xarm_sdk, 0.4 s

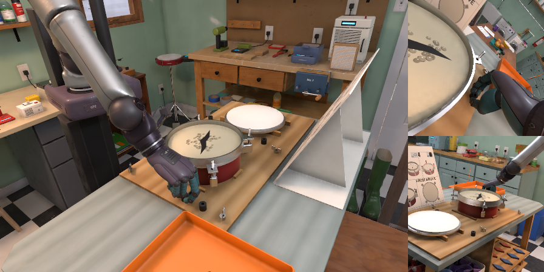R 621 -33 24, 0 0 -100, 94 34 0, 9, tips 15 35 123, 24 59 125, 6 59 125, -10 43 56, -22 42 51. Base. Camera 1024 -319 469, -64 58 -50, 69 72 -5
arm.set_servo_cartesian([621.4, -33.3, 24.1, -179.9, 0.1, 109.6])
arm.set_gripper_position(79)
arm.move_thumb(15.2, 35.4, 123.5)
arm.move_index(23.7, 59.2, 124.9)
arm.move_middle(6.2, 59.4, 124.5)
arm.move_ring(-10.4, 43.0, 55.9)
arm.move_little(-22.2, 42.1, 50.7)
base.move(0.0, 0.0, 0.0)

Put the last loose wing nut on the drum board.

arm.set_servo_cartesian([621.4, -32.8, 22.4, -179.9, 0.1, 109.6])
arm.set_gripper_position(139)
arm.move_thumb(15.4, 31.2, 123.4)
arm.move_index(23.8, 63.7, 125.0)
arm.move_middle(6.2, 63.6, 124.5)
arm.move_ring(-10.7, 42.4, 55.7)
arm.move_little(-21.8, 42.1, 50.6)
base.move(-0.1, 0.0, 0.0)
